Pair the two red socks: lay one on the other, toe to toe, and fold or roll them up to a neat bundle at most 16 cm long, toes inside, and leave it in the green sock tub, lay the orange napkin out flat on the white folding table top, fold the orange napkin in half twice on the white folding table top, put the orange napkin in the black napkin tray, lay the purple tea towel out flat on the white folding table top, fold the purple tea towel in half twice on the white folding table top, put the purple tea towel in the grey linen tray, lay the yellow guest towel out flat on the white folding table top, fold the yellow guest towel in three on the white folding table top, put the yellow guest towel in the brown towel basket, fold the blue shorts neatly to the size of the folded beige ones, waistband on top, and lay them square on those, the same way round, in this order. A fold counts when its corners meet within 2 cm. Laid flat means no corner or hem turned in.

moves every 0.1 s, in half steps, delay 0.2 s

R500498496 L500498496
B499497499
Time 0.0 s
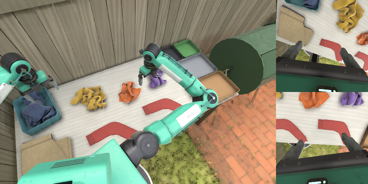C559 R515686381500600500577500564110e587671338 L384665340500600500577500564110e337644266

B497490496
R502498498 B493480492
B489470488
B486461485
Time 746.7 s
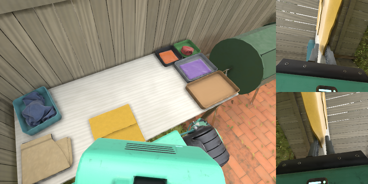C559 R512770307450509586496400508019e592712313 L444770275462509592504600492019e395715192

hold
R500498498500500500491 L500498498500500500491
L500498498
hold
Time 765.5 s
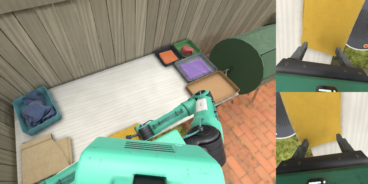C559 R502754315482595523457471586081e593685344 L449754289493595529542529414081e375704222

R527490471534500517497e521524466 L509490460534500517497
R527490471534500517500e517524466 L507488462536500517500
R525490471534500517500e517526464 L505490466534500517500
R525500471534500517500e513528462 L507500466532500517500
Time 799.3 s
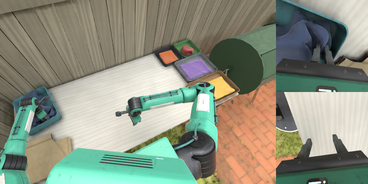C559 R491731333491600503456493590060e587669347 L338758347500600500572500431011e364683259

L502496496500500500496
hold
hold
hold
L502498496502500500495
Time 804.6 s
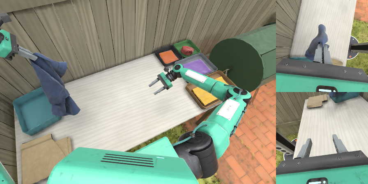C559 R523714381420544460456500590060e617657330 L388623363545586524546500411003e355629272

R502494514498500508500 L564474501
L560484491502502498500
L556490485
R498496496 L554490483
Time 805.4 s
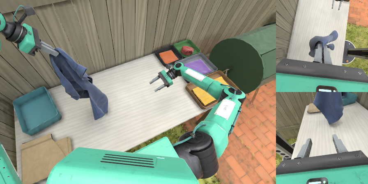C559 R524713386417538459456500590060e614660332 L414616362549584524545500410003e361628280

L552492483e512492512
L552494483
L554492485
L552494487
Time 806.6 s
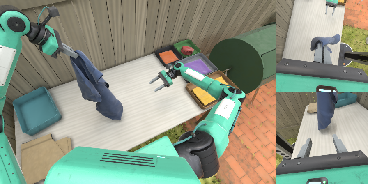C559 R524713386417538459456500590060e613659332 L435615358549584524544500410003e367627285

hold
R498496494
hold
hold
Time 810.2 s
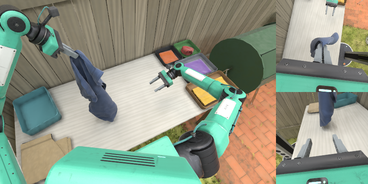C559 R524713385417538459456500590060e614659332 L435614358549584524544500410003e366627285

hold
hold
hold
hold
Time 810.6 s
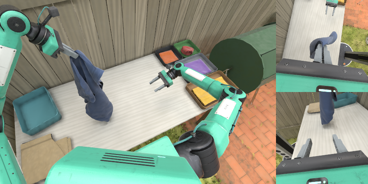C559 R524713385417538459456500590060e614659332 L435614358549584524544500410003e366627285

hold
hold
hold
hold
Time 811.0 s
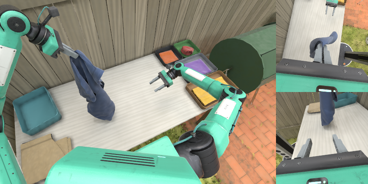C559 R524713385417538459456500590060e614659332 L435614358549584524544500410003e366627285

hold
hold
hold
hold
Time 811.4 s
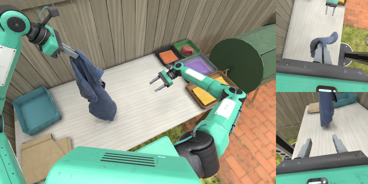C559 R524713385417538459456500590060e614659332 L435614358549584524544500410003e366627285

hold
hold
hold
hold
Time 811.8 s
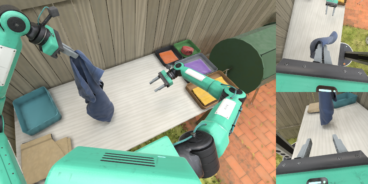C559 R524713385417538459456500590060e614659332 L435614358549584524544500410003e366627285

hold
hold
hold
hold
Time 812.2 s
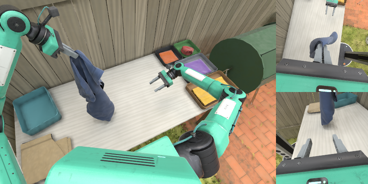C559 R524713385417538459456500590060e614659332 L435614358549584524544500410003e366627285

hold
hold
hold
hold
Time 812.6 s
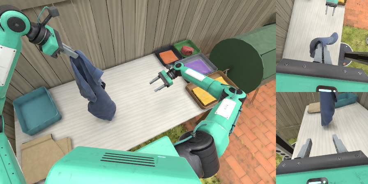C559 R524713385417538459456500590060e614659332 L435614358549584524544500410003e366627285

hold
hold
hold
hold
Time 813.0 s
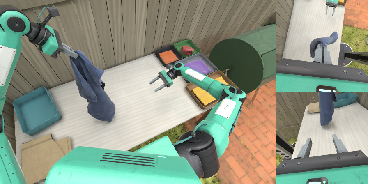C559 R524713385417538459456500590060e614659332 L435614358549584524544500410003e366627285

hold
hold
hold
hold
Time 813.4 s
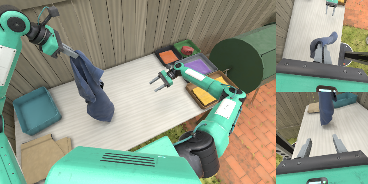C559 R524713385417538459456500590060e614659332 L435614358549584524544500410003e366627285

hold
hold
hold
hold
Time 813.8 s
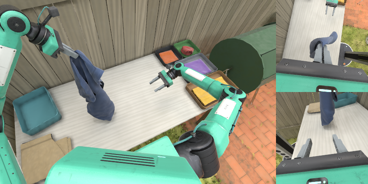C559 R524713385417538459456500590060e614659332 L435614358549584524544500410003e366627285

hold
hold
hold
hold
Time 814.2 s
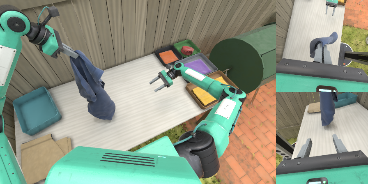C559 R524713385417538459456500590060e614659332 L435614358549584524544500410003e366627285

hold
hold
hold
hold
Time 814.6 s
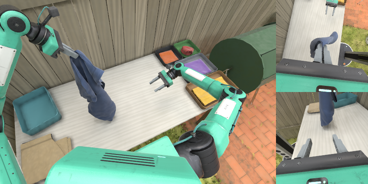C559 R524713385417538459456500590060e614659332 L435614358549584524544500410003e366627285

hold
hold
hold
hold
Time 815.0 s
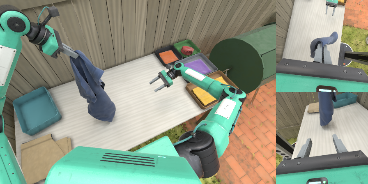C559 R524713385417538459456500590060e614659332 L435614358549584524544500410003e366627285

hold
hold
hold
hold
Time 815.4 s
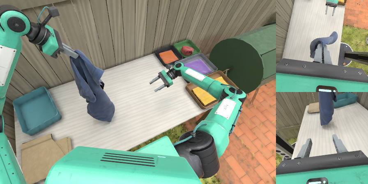C559 R524713385417538459456500590060e614659332 L435614358549584524544500410003e366627285

hold
hold
hold
hold
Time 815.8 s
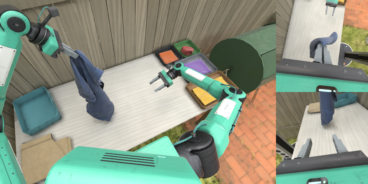C559 R524713385417538459456500590060e614659332 L435614358549584524544500410003e366627285

hold
hold
hold
hold
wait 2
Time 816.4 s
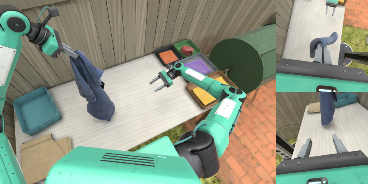C559 R524713385417538459456500590060e614659332 L435614358549584524544500410003e366627285

hold
hold
hold
hold
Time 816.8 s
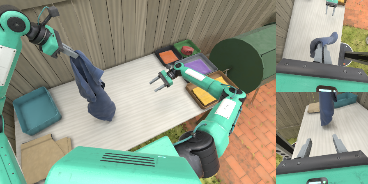C559 R524713385417538459456500590060e614659332 L435614358549584524544500410003e366627285

hold
hold
hold
hold
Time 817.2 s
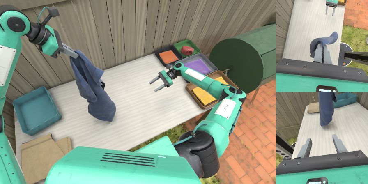C559 R524713385417538459456500590060e614659332 L435614358549584524544500410003e366627285

hold
hold
hold
hold
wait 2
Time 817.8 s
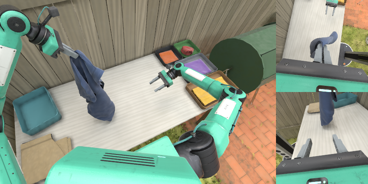C559 R524713385417538459456500590060e614659332 L435614358549584524544500410003e366627285

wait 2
R460494497
R420490500
R402486502500500498500
R402486502
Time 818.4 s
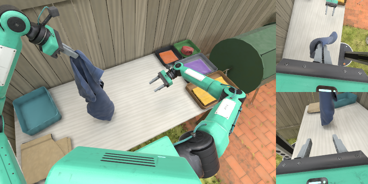C559 R521713385417538459456500590060e613660332 L435614357549584524544500410003e366627285

R406488500502502498500e449516533
R408492500e445514533
R404490502502500498500e439516535
R402490504e433518537
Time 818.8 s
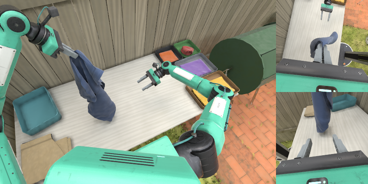C559 R501711386417539459456500590060e603664338 L434615358549584524544500410003e366627285

R402490504e429516534
R404490502
R406492500502502498500
R412494500
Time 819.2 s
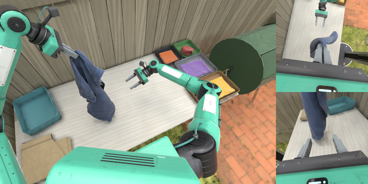C559 R480709388418539459455500590060e590667345 L435614358549584524544500410003e367627285

R442494499
hold
hold
R502496498500500500500 L502496496
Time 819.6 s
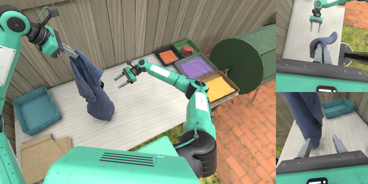C559 R463708388418540460456500590060e578670350 L434615358549584524544500410003e367627285

hold
hold
hold
R500498496
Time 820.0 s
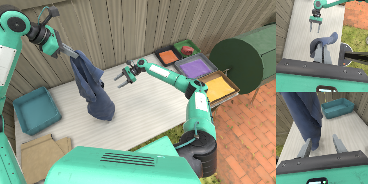C559 R463708389418540460456500590060e578670350 L435614358549584524544500410003e367627285

hold
hold
hold
hold
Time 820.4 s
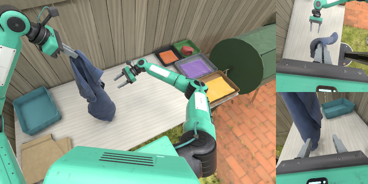C559 R463708388418540460456500590060e578670350 L434614358549584524544500410003e367627285

hold
hold
hold
hold
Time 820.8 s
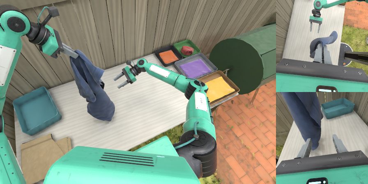C559 R463708389418540460456500590060e578670350 L434614358549584524544500410003e367627285

hold
hold
hold
hold
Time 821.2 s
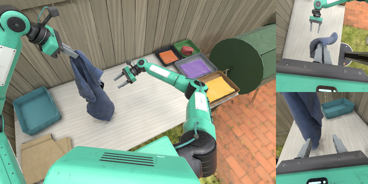C559 R463708388418540460456500590060e578670350 L435614358549584524544500410003e367627285

hold
hold
hold
hold
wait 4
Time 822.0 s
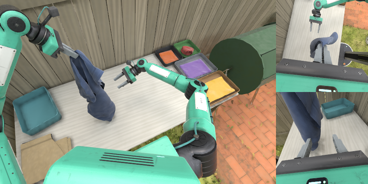C559 R463708388418540460456500590060e578670350 L435614358549584524544500410003e367627285

hold
hold
hold
hold
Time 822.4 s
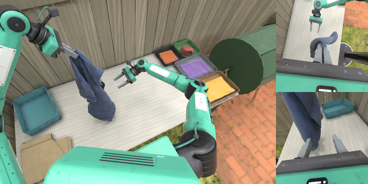C559 R463708388418540460456500590060e578670350 L435614358549584524544500410003e367627285

hold
hold
hold
hold
hold
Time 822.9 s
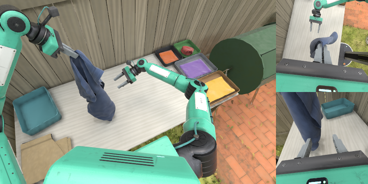C559 R463708388418540460456500590060e578670350 L435614358549584524544500410003e367627285

hold
hold
hold
hold
hold
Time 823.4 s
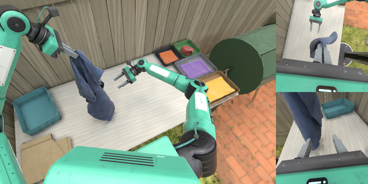C559 R463708388418540460456500590060e578670350 L435614358549584524544500410003e367627285

hold
hold
hold
hold
hold
